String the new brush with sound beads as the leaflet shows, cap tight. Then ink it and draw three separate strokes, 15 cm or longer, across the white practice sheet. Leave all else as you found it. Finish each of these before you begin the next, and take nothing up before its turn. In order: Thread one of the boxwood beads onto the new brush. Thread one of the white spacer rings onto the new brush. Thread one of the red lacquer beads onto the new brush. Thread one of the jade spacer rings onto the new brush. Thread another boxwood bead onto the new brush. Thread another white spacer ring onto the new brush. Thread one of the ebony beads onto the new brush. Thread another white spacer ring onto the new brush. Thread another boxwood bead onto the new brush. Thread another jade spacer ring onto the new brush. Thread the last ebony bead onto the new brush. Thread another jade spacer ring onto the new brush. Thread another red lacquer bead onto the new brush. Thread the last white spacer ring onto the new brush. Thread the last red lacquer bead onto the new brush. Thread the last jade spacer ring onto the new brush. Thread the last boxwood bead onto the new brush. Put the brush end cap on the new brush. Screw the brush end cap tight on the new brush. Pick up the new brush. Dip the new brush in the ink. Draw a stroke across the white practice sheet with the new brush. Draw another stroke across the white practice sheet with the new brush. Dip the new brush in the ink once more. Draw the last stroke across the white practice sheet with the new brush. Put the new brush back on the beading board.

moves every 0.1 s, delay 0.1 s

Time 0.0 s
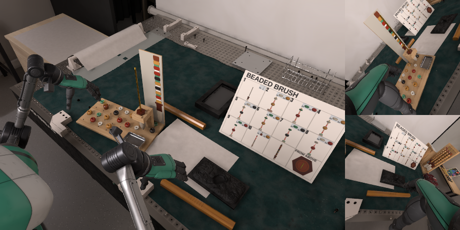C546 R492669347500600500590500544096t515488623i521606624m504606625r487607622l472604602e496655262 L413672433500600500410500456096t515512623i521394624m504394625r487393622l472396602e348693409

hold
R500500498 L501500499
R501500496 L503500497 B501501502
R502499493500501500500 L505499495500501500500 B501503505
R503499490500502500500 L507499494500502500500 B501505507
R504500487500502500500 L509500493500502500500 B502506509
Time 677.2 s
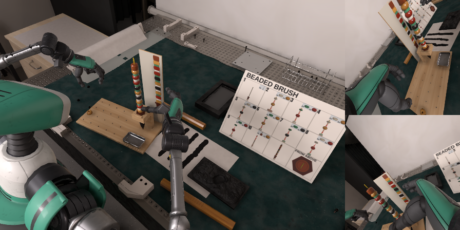C546 R487650412433527569570492571096t515488623i521604625m504606626r487607622l472604602e498654278 L415669460500600500407500464056t515489624i524418625m506418625r490460566l479461559e314652452

hold
hold
hold
hold
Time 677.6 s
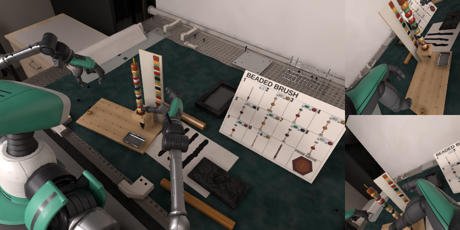C546 R487650412433527569570492571096t515488623i521604625m504606626r487607622l472604602e498654278 L416669460500600500407500464056t515489624i524418625m506418625r490460566l479461559e314652452

hold
hold
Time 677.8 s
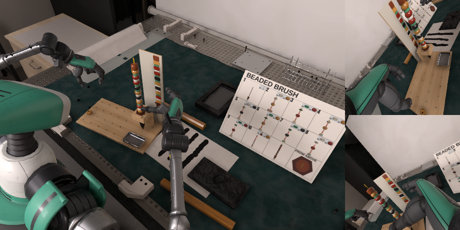C546 R487650412433527569570492571096t515488623i521604625m504606626r487607622l472604602e498654278 L416669460500600500407500464056t515489624i524418625m506418625r490460566l479461559e314652452

hold
hold
hold
hold
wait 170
done
